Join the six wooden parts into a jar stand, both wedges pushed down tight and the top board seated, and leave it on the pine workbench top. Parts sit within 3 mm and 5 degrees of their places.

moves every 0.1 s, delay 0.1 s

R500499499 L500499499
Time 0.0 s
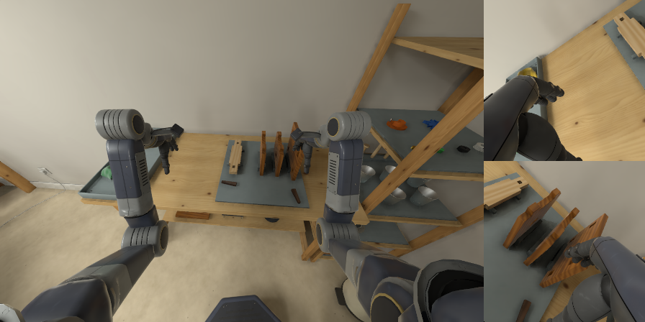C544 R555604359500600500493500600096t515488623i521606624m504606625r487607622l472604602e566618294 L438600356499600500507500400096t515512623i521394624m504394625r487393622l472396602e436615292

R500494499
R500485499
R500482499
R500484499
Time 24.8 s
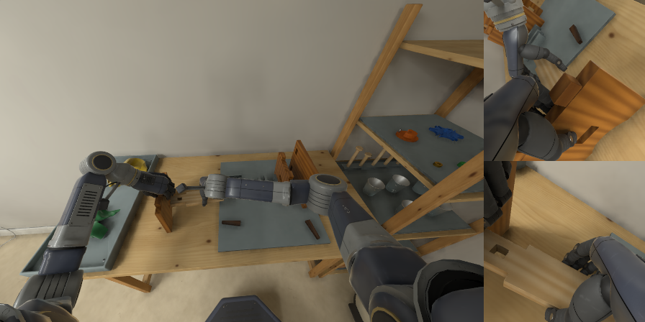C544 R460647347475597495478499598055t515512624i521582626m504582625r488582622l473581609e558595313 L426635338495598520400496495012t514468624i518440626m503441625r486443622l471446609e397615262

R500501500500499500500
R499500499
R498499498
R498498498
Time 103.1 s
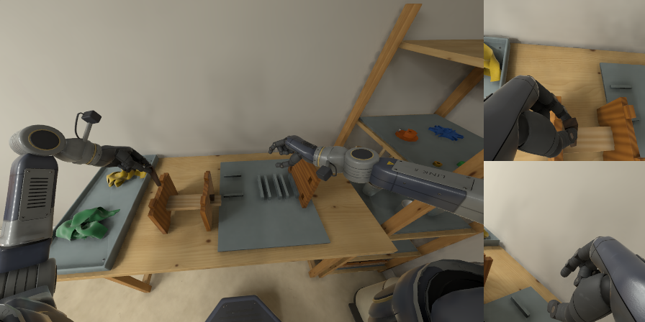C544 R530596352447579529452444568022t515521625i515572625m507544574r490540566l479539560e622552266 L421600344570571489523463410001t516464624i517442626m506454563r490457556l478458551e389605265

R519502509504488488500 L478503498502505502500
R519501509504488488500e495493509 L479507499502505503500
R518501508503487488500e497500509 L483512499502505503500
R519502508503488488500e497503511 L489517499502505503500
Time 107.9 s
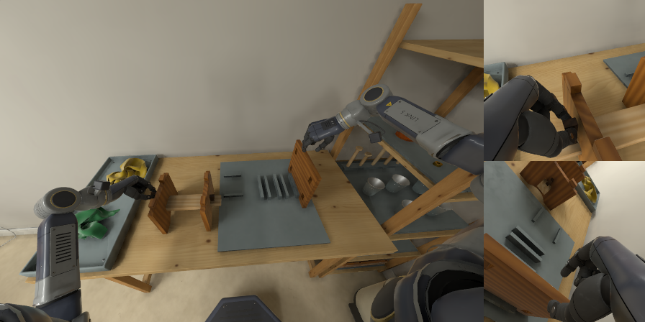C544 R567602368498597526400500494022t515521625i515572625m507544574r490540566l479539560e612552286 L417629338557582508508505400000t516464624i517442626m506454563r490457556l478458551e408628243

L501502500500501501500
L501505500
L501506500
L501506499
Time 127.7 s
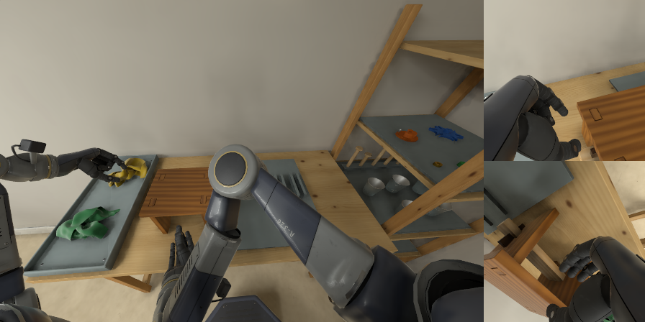C544 R457624300466489593503599513047t515516624i521577625m504578625r487578621l473580609e500559300 L403597337557582508507504400021t515479625i515428626m506457574r490460566l478461560e389610251

hold
hold
hold
hold
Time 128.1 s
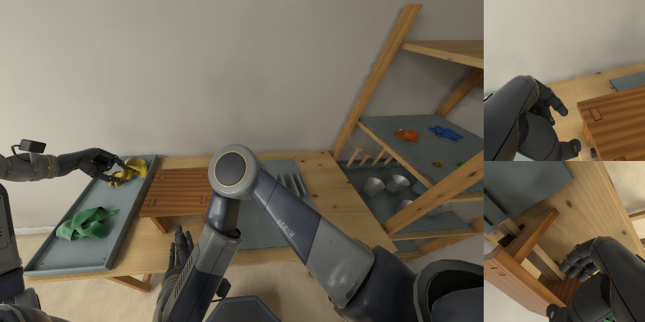C544 R457624300466489593503599513047t515516624i521577625m504578625r487578621l473580609e500559300 L403597337557582508507505400021t515479625i515428626m506457574r490460566l478461560e389610251

done
